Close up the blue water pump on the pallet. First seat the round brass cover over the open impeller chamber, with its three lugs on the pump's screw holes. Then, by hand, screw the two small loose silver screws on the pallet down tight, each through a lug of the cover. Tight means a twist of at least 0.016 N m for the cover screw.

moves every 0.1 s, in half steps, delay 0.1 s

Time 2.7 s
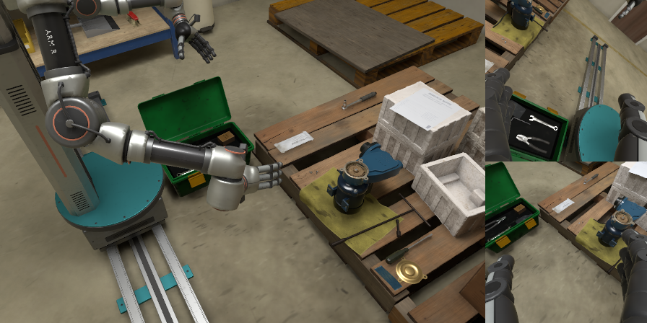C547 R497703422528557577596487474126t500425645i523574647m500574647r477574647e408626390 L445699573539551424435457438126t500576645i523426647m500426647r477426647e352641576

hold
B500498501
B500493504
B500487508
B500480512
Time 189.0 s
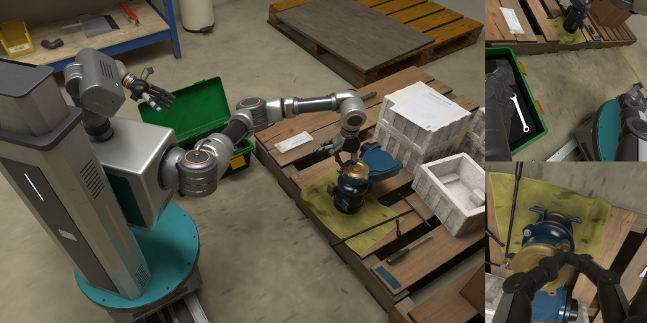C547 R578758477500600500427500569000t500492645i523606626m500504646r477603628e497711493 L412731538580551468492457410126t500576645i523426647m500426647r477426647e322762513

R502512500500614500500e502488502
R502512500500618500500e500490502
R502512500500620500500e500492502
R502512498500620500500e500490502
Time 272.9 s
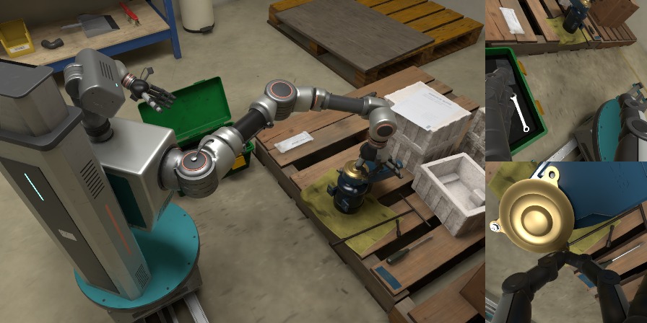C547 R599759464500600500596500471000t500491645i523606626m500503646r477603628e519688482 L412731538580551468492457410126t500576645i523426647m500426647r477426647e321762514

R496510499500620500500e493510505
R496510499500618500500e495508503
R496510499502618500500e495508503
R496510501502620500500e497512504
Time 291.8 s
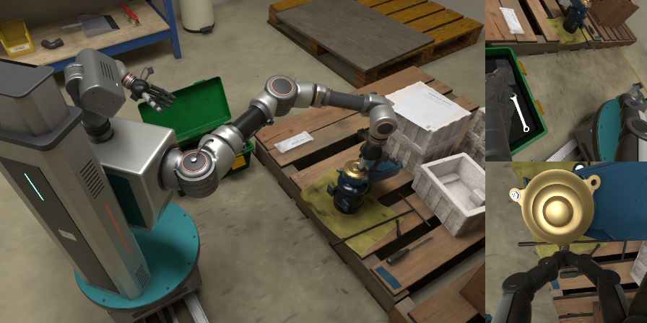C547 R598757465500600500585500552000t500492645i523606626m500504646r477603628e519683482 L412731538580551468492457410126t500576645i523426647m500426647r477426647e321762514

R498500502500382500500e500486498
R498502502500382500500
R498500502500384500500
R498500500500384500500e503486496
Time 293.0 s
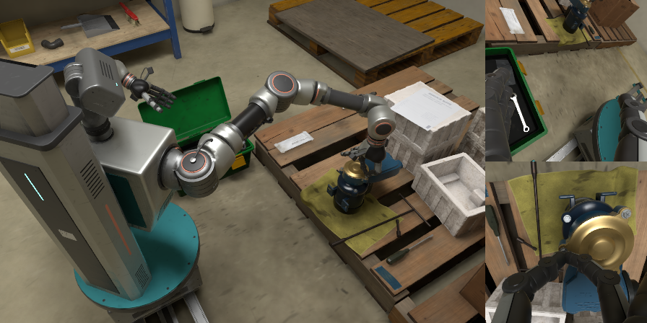C547 R597759465500600500451500587000t500492645i523606626m500504646r477603628e518680481 L412731538580551468492457410126t500576645i523426647m500426647r477426647e321761514

R502508500502594500500
R502510500502614500500
R502510500500620500500e500516502
R500510500500620500500e500512502
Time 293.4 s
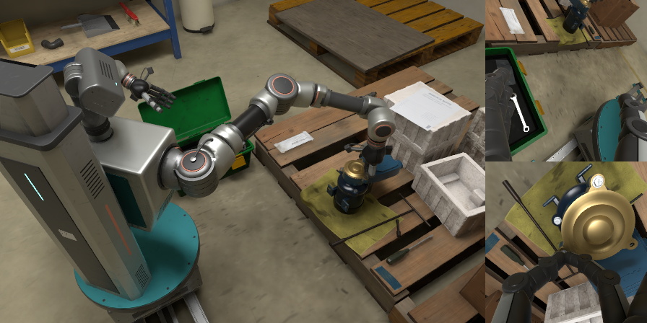C547 R598759465500600500518500598000t500492644i523606626m500504646r477603628e519682481 L412731538580551468492457410126t500576645i523426647m500426647r477426647e321761513

R500510498500620502500e502516500
R500510498502620502500e500512500
R500510498500618500500e498510502
R498510498500618500500
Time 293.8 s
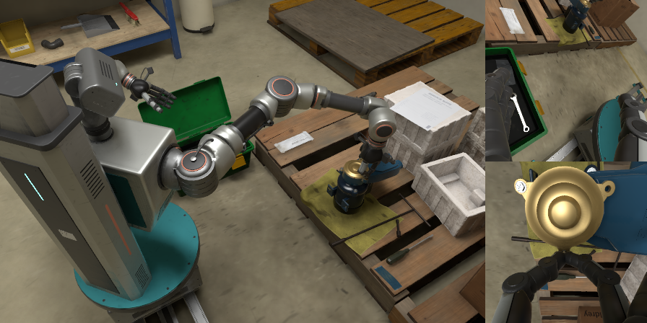C547 R598759465500600500588500547000t500492644i523606626m500504646r477603628e519684481 L412731538580551468492457410126t500576645i523426647m500426647r477426647e321761513

R498510498500620500500
R498510498502620500500e502512500
R496510497502618500500e502506500
R496510499500620502500e498508502
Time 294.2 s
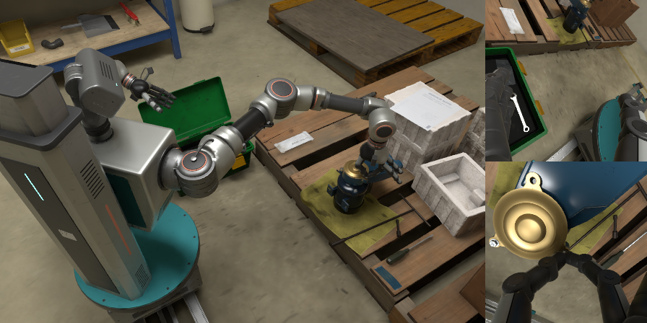C547 R599759464500600500592500461000t500492644i523606626m500504646r477603628e519686482 L412731538580551468492457410126t500576645i523426647m500426647r477426647e321762514

R496510499500620502500e495512503
R496510499500618500500e497514504
R496510501500618500500e497512504
R496510501500620502500e498508502 Le504502499
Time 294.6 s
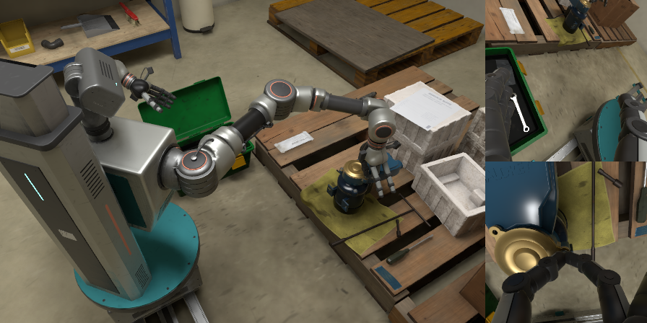C547 R598759464501600500527500404000t500492644i523606626m500504646r477603628e518688482 L412731538580551468492457410126t500576645i523426647m500426647r477426647e321761513

R495510503502620502500e498510502
R497510504502618500500e495510503
R497510504500618500500e495508503
R497510504500620502500e498508502
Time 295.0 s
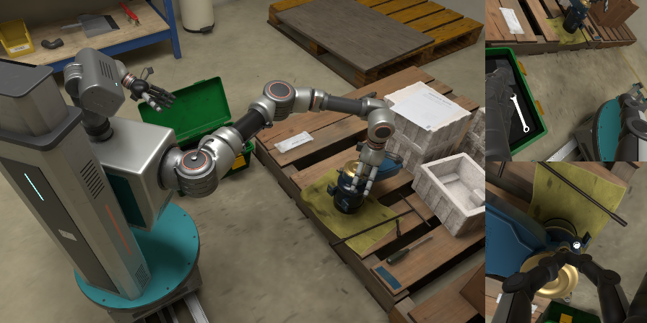C547 R598760464501600500433500426000t500492644i523606626m500504646r477603628e517689483 L412731538580551468492457410126t500576645i523426647m500426647r477426647e322762513

R497508504500612502500e500506500
R499500504502568502500
R500490502502516500500
R500488500500456500500
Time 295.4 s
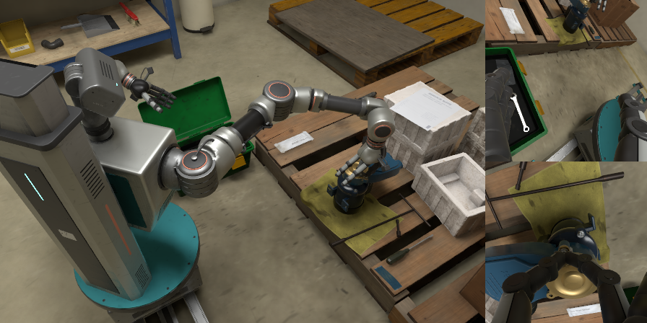C547 R597759465500600500405500468000t500492644i523606626m500504646r477603628e517689483 L412731538580551468492457410126t500576645i523426647m500426647r477426647e322762513

R500492498500406500500
R502498498500386500500e505492497
R502496498500382500500
R502494500500382500500
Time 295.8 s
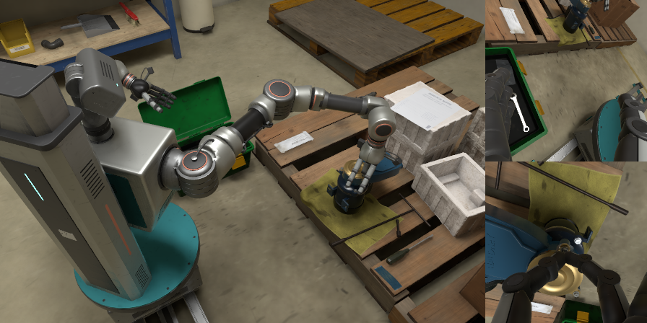C547 R598757464500600500456500410000t500492644i523606626m500504646r477603628e518688483 L412731538580551468492457410126t500576645i523426647m500426647r477426647e322762514

R502496500500382500500e502492498
R502498500500382500500
R502498500500382500500e500486498
R502502500500382500500
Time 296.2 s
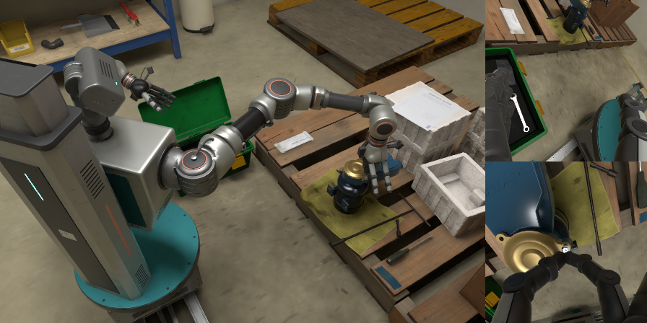C547 R598757464500600500543500410000t500492644i523606626m500504646r477603628e518686482 L412731538580551468492457410126t500576645i523426647m500426647r477426647e321761513

R500500500502382500500
R500500502500382500500e502490498
R500500502500384500500
R502500502500384500500
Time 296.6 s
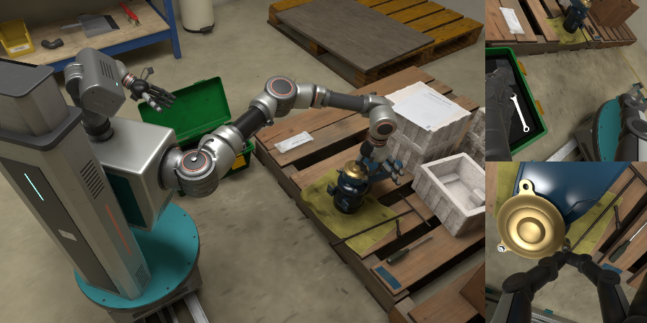C547 R598757465500600500594500466000t500492644i523606626m500504646r477603628e518684482 L412731538580551468492457410126t500576645i523426647m500426647r477426647e322762513

R500500502500382500500e502492498
R500500502500382500500
R498500502500382500500e500484498
R500502502500382500500
